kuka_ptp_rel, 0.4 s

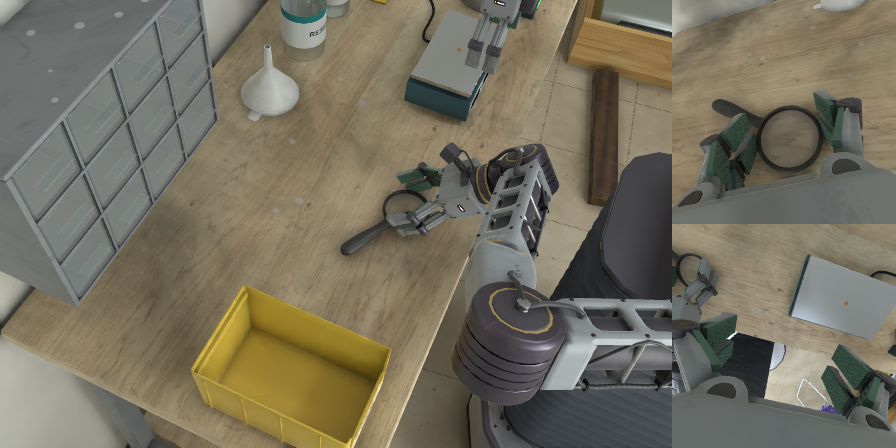R joints 106 41 -82 102 106 -105 64, 516 -133 1092, 0 0 -100, 0 -100 0, 112. L joints 107 37 -117 128 39 -84 113, 556 108 910, 77 15 -62, 19 -98 0, 82. Torso joints 255. Camera 390 833 1920, 21 -52 -83, -91 -42 4

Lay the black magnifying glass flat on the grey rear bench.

R: PTP_REL {A1 0.10, A2 0.01, A3 0.10, A4 0.02, A5 0.13, A6 -0.14, A7 0.06}
L: PTP_REL {A1 -0.06, A2 0.13, A3 -0.10, A4 0.03, A5 -0.16, A6 0.08, A7 -0.01}
L: GRIP(72.3)
